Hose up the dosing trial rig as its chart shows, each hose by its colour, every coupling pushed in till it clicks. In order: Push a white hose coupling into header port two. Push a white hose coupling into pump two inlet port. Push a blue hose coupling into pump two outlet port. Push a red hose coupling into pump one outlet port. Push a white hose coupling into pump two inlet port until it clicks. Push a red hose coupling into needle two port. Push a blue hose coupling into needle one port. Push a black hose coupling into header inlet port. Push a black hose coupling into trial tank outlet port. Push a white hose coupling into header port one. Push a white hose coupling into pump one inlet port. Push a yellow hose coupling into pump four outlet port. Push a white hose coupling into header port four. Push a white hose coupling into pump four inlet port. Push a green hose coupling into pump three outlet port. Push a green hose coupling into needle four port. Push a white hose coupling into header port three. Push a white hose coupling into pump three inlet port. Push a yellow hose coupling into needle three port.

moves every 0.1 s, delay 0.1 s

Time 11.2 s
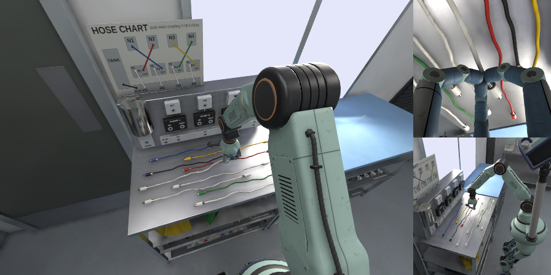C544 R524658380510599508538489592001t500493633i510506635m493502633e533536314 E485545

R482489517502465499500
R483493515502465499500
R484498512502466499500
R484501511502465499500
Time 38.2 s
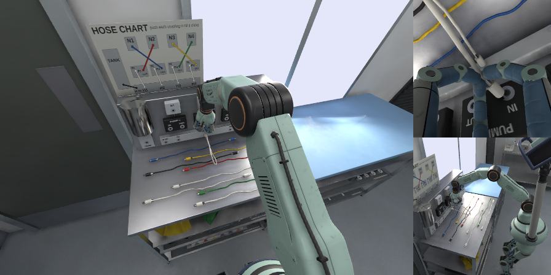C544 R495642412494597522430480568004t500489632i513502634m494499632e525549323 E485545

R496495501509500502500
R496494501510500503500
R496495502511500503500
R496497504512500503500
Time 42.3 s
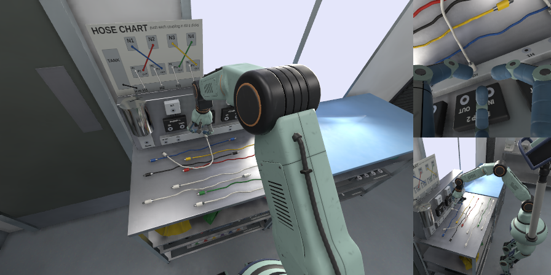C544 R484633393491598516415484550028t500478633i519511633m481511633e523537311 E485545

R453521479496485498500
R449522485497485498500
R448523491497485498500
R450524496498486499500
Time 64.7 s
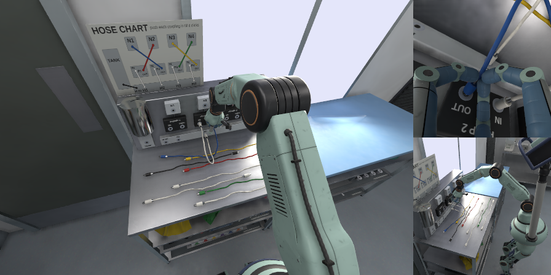C544 R505642416490594534404500473003t500486633i508504632m497504631e531544321 E485545

R498497508512500503500
R497499510511499503500
R497499512509499502500t500506496i493497496m504495496
R496499513505500501500t500504498i494499498m502496498
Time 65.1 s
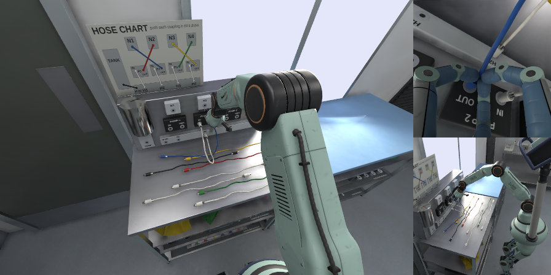C544 R505641419487588546404500472004t500486633i510503631m499505631e532541319 E485545

R496499513t500505497i492499497
R496497512t500506497i490499496m501495497
R497496509i490498495m503494496
R495498508t500507497i489497495m503493496
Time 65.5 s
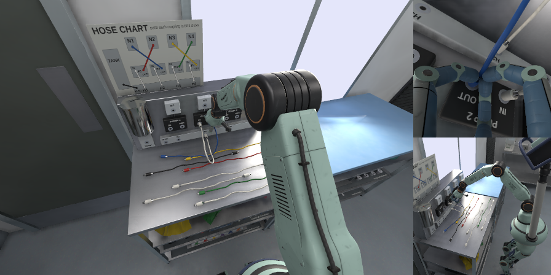C544 R504641420487587547404500473004t500486632i510503632m499506631e531541319 E485545

R494500508t500507496m504493495
R496502509
R499503510
R501501510
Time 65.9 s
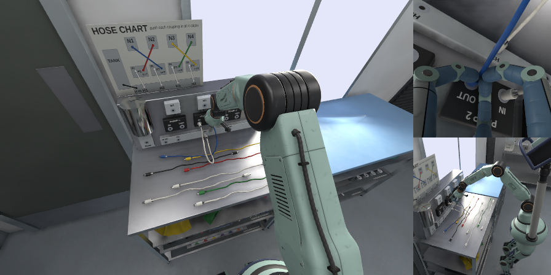C544 R504641420487587548404500473004t500487632i510503632m499506631e531542319 E485545

R501499510
R499498509
R496498508t500506497
hold
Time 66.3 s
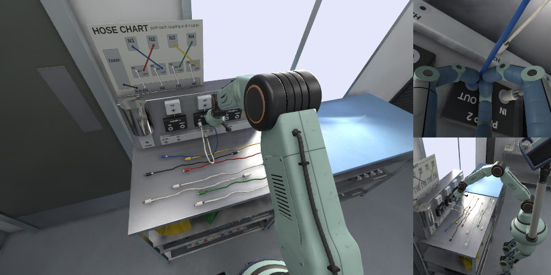C544 R505641420487587548404500473004t500487632i510503632m499506631e531542319 E485545

hold
R498498506m504494496
R499498502500499500500t500503498i494499496m499497497
R500498498495499499500t500496499i502504499m490502500
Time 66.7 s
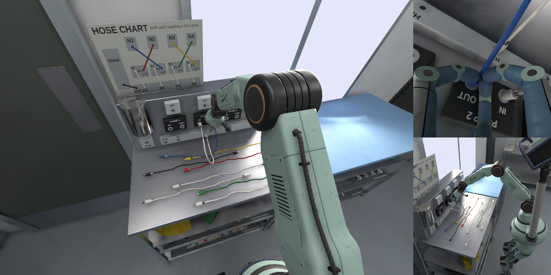C544 R504641419487587547404500472005t500486632i510504632m497506631e532541318 E485545

R502498494489500497500t500492501i508507500m484506501
R504499491484500495500t500491501i509507501m485505502
R504498489483500495500t500495501
R503498493488500497500i503502501m493502501
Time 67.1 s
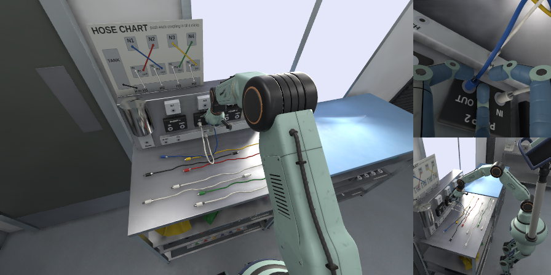C544 R506640415492596527404500473027t500478633i519511633m482510632e531544321 E485545

Rm497501501
Rm499500500
hold
R500499499499498500500m501500500
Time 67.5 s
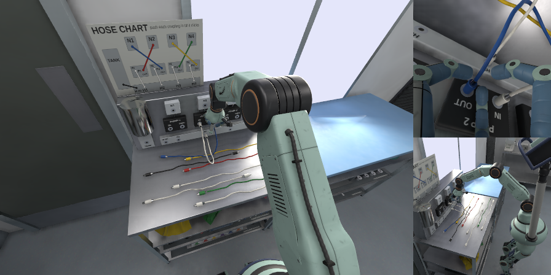C544 R506640414493597525404500472028t500478633i519511633m480511633e531545321 E485545

R500493493499492499500
R501486484498485499500
R500483469496479499500
R500486455495473498500
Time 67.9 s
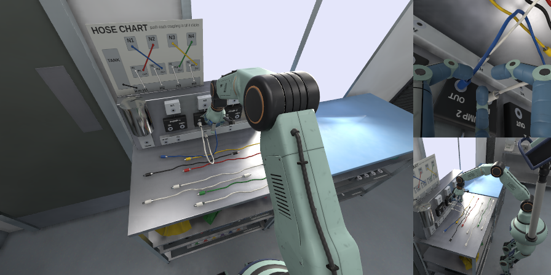C544 R506635407490597520412500453028t500478633i519511633m481511633e532540317 E485545

R496494446495471497500
R492501440495470496500
R487506441495469496500
R482509445496467496500
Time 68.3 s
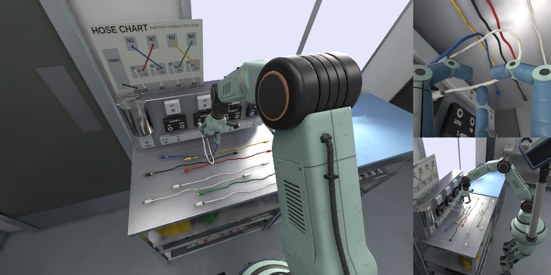C544 R503635382489599509441501420028t500478633i519511633m481511633e533529305 E485545

R477510454496467495500
R472510463497466495500
R469512474498466496500
R467517482499466497500
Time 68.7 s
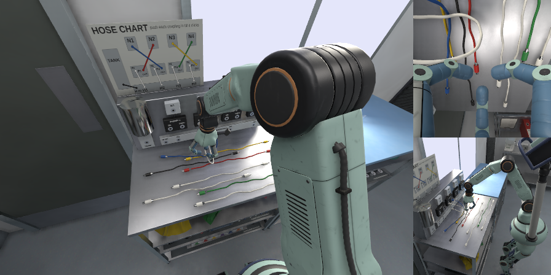C544 R490641364494600501493500400028t500478633i519511633m481511633e527528301 E485545

R467525493499469498500
R469532502499473498500
R476536510500481499500
R484535513500488500500
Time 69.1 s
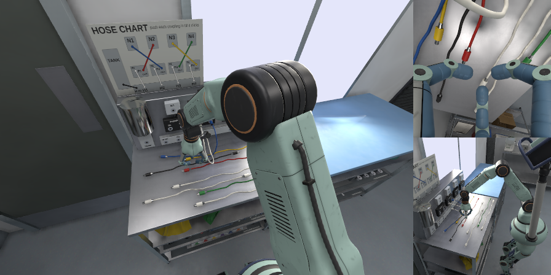C544 R479654366497600498528499404028t500478633i519511633m481511633e518537308 E485545

R491529513
R495523511501498501500
R498513506
hold
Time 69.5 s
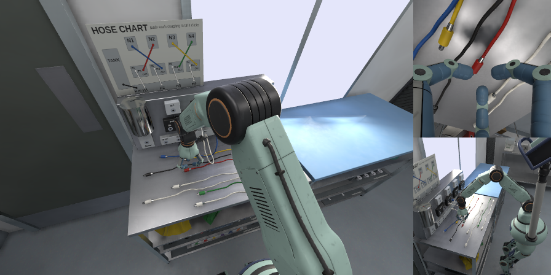C544 R477663369497600498532500405028t500478633i519511633m481511633e514544314 E485545

R500500500
hold
R501501500
R504510499500501500500
R507520498500502500500
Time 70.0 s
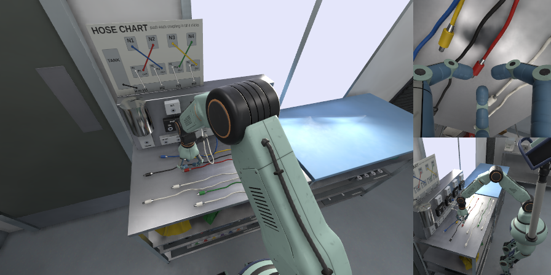C544 R477663369497600499532500405028t500478633i519511633m481511633e514545315 E485545

R507524499
R505524499500501500500
R503520499
R501515499
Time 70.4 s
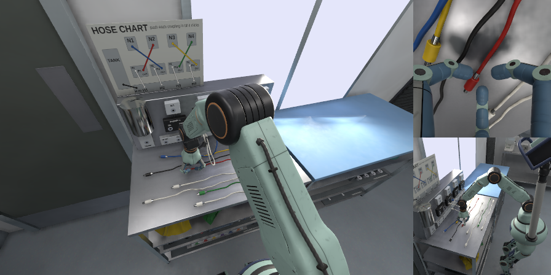C544 R479673369497600499530500404028t500478633i519511633m481511633e513550318 E485545

R500508499
hold
hold
hold
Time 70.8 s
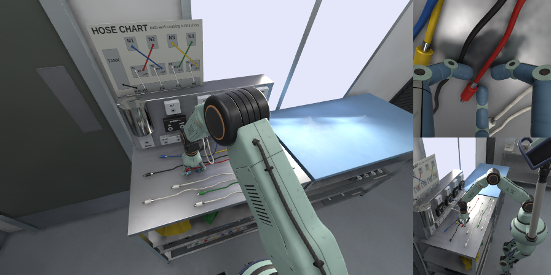C544 R479676369496600500530501404028t500478632i518511632m481511633e513550318 E485545

Rt500505501i496498501m504497500
Rt500505500
Rt500505500i496498500m504497500
Rt500504500i496497500m505497500
Rt500504500i496497500m505498500
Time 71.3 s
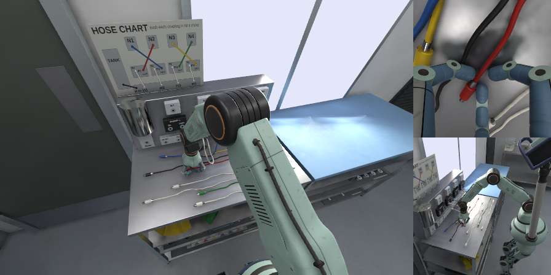C544 R479676369496600500530501404018t500482633i514508632m486508633e513550318 E485545

Rt500499500i496498500m505497500
Ri496498500m505497500
Ri496498500m505497499
Ri496498501m505497500
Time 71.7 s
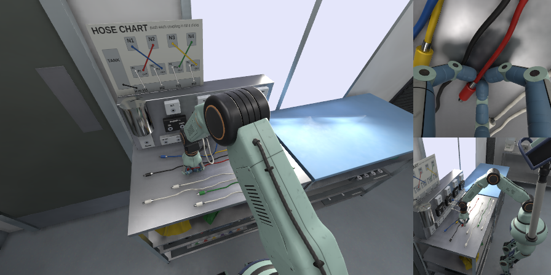C544 R479676369496600500530501404010t500482632i510506632m491505633e513550318 E485545

R500503500i496498501m504498500
Ri496498501m504498500
Ri496498500m505497500
Ri495498500
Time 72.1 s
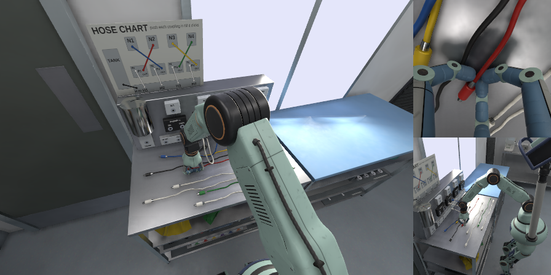C544 R479676369496600499530500404005t500482632i506503633m494503633e513550319 E485545

Ri495498500m505497500
Ri495498499m505498499
Rt500503500i497499498m504499498
Rt500506498i494498495m507497495
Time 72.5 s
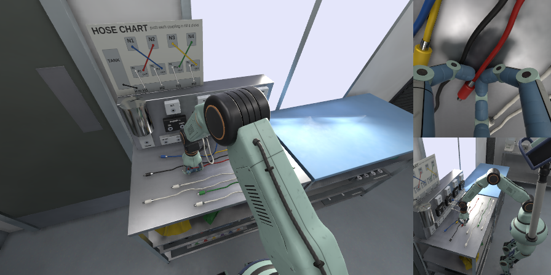C544 R479675369497600499530500404004t500482633i506502633m495502634e513550319 E485545

Rt500508497i491496493m510495493
Rt500507496i490495492m510495492
Ri490495493
R500503500
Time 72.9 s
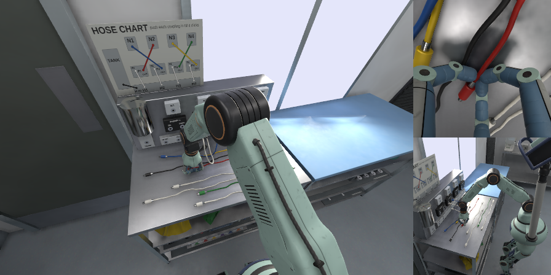C544 R479676369496600499530500404002t500484632i506502633m495502633e513550319 E485545

R500500500t500501500i498500499m502500499
R500495499t500503499i495499497m505498497
R500486496500502500500t500506498i492497495m508496494
R498475494500504500500t500505497i493497495m508496494
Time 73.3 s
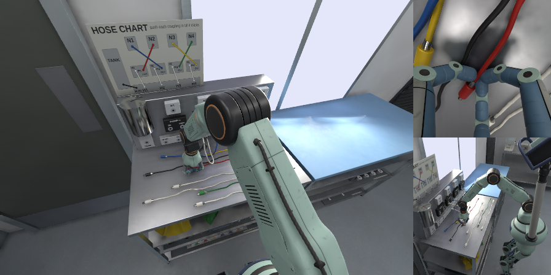C544 R479671368496600499528500404003t500484632i506503633m495503634e513548317 E485545

R492463493499510501500t500503499i495498497m506497496
R486455493499517501500
R480452495500525502500
R475452498500531503500
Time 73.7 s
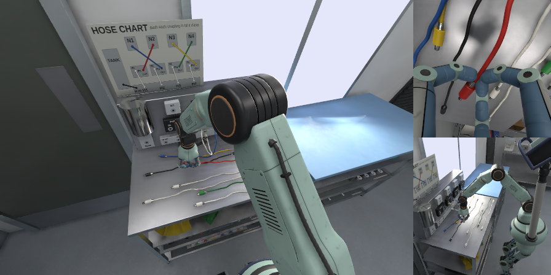C544 R472652365493600500498500400003t500484633i506503633m495503634e515538309 E485545

R475458501500534503500
R477464502501535503500t500504498i494497496m507496495
R480468501504538501500t500505497i493496495
R483468498508541498500i492496495m508495494
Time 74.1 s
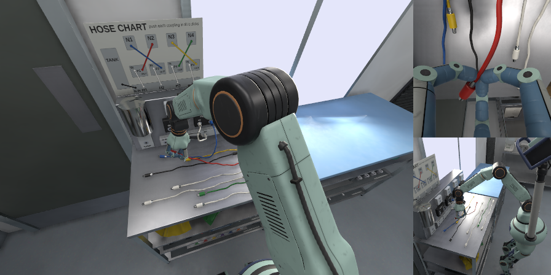C545 R464642367484599496458489410003t500484633i506503633m495503634e516537304 E485545

R487470496512539494500t500506496i491496494m509495493
R499498485501491500500 B500500500
Rt500507496
hold
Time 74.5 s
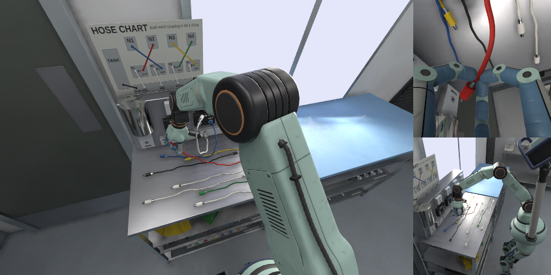C544 R463640371479598493454484413003t500484633i506502633m495503633e516538311 E485545

R501504504
R500501500504505496500
Rt500505497i494497496m507496495
Rt500504498i495498497m506497496
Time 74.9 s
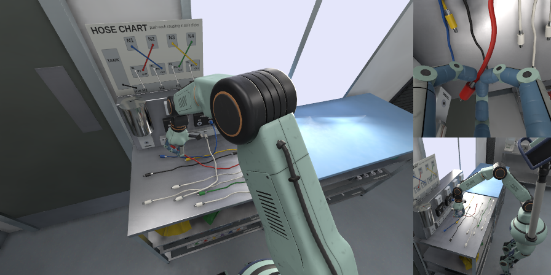C544 R464640370484599498450490414003t500484633i506502633m495503633e516537308 E485545

hold
hold
R500500500500500500500
hold
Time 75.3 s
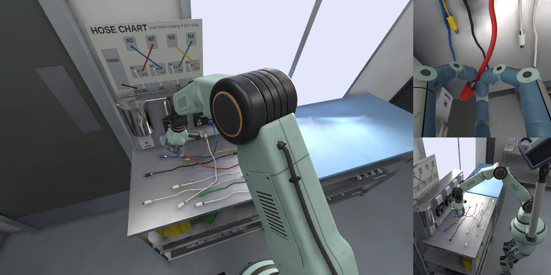C544 R464641370484599498449490414003t500484633i506503633m495503634e516537308 E485545

R501500500500499500500
hold
hold
R500500500499500501500
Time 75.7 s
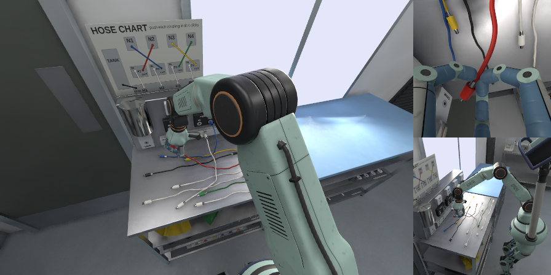C544 R464641370484599498450490414003t500484633i506503633m495503634e516537308 E485545

hold
hold
hold
hold
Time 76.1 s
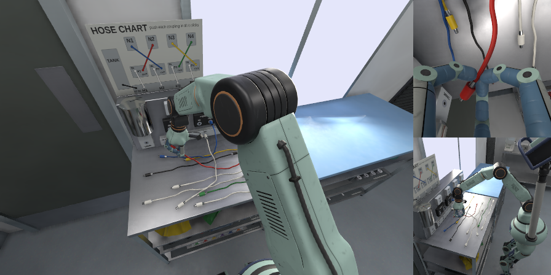C544 R464641370483599497450489414003t500484633i506503633m495503634e516537308 E485545

hold
hold
hold
hold
hold
